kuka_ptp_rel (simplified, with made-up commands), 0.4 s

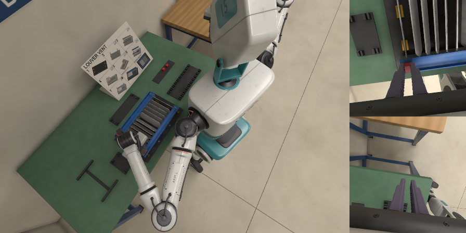R joints 129 64 -123 101 -74 91 106, 438 -370 155, 0 -1 -100, -96 -27 0, 13. L joints 97 127 -89 142 -88 97 30, 173 443 77, 0 0 -100, 26 -97 0, 15. Torso joints 360. Base. Camera -96 371 929, 33 -21 -92, -67 -74 -7

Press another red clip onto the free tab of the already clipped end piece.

R: PTP_REL {A1 -0.04, A2 -0.25, A3 0.03, A4 -0.06, A5 0.07, A6 0.00, A7 0.14}
L: PTP_REL {A1 -1.06, A2 0.36, A3 -3.09, A4 -0.22, A5 -2.67, A6 -2.90, A7 -0.61}
L: GRIP(0.1)
